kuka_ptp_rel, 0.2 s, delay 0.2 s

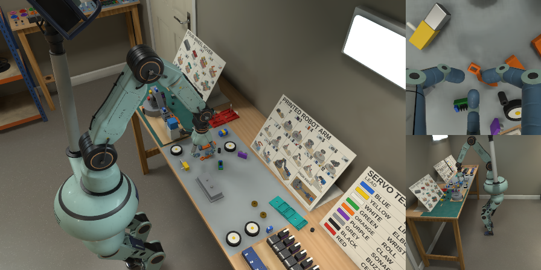R joints 2 23 119 0 30 -19, 402 -16 891, -1 0 -100, 96 28 -1, 28, tips 0 -22 133, 19 11 133, -19 11 133. Torso joints 278. Base. Camera -79 -915 2008, 34 63 -70, 88 -48 -1

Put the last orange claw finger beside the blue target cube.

PTP_REL {A1 0.06, A2 0.29, A3 0.09, A4 0.03, A5 -0.38, A6 -0.09}
GRIP(28.2)
